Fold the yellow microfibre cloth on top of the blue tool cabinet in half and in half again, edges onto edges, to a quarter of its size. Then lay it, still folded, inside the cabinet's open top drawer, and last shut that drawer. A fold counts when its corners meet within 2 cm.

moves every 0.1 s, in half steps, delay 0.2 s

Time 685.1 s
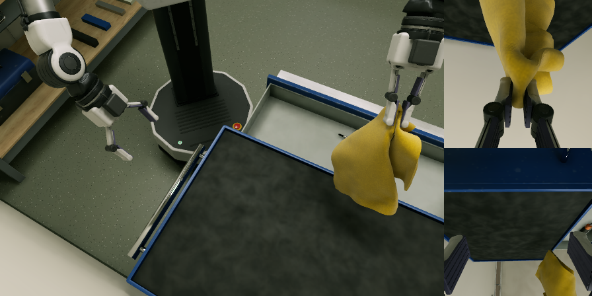C561 R448661347551583476543500590096e402569421 L568626333484572432597500477010e549593444

hold
L496500507
L489514503503500499500
L481530501505500499500
L470546497508500498500
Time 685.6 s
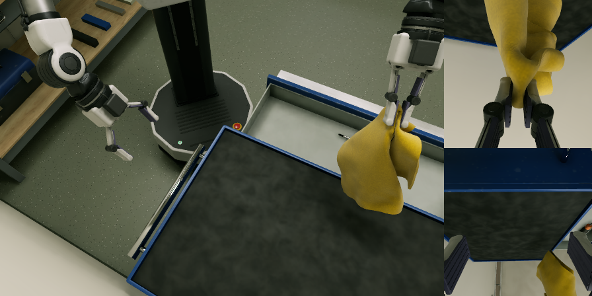C561 R448661347551583476543500590096e402569421 L568626333483572432597500477010e549593444

L461554496511500497500
L452554495511500497500
L447546495511500497500
L443542495508500498500
L441540494508500498500
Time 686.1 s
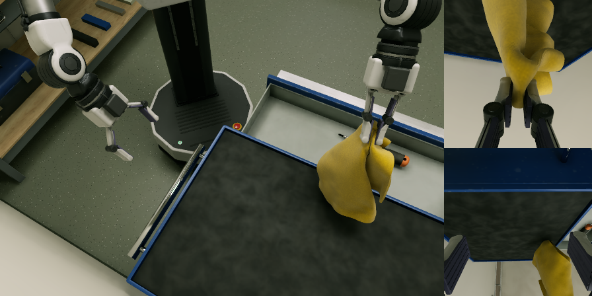C561 R448661346551583476543500590096e402569421 L560638331485577438597500477010e544596441

L442540492508502498500
L442542492508502498500
L442544492507500500500
L443542495
L445542496
